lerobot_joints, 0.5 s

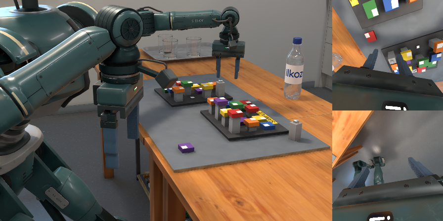R joints 82 71 -55 119 -78 115 -130, 355 -324 974, 0 0 -100, 0 -100 0, 110. L joints 80 71 -74 68 -99 95 -95, 464 571 858, 0 7 -100, -100 1 1, 52. Torso joints 281. Base. Camera 578 -1010 1308, -20 92 -35, 98 21 0
{"right_j1.pos": 82.1, "right_j2.pos": 71.3, "right_j3.pos": -55.1, "right_j4.pos": 119.2, "right_j5.pos": -78.2, "right_j6.pos": 115.0, "right_j7.pos": -130.3, "right_grip.pos": 100, "left_j1.pos": 80.2, "left_j2.pos": 71.1, "left_j3.pos": -73.8, "left_j4.pos": 67.7, "left_j5.pos": -99.3, "left_j6.pos": 95.1, "left_j7.pos": -95.1, "left_grip.pos": 48, "t1.pos": 280.8, "forward.pos": 0.0, "left.pos": 0.0, "turn_left.pos": 0.0}

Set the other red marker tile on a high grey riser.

{"right_j1.pos": 82.1, "right_j2.pos": 71.4, "right_j3.pos": -55.1, "right_j4.pos": 119.2, "right_j5.pos": -78.1, "right_j6.pos": 115.0, "right_j7.pos": -130.3, "right_grip.pos": 100, "left_j1.pos": 77.8, "left_j2.pos": 54.0, "left_j3.pos": -74.5, "left_j4.pos": 41.0, "left_j5.pos": -99.0, "left_j6.pos": 88.4, "left_j7.pos": -75.7, "left_grip.pos": 48, "t1.pos": 280.4, "forward.pos": -0.1, "left.pos": 0.3, "turn_left.pos": 0.0}
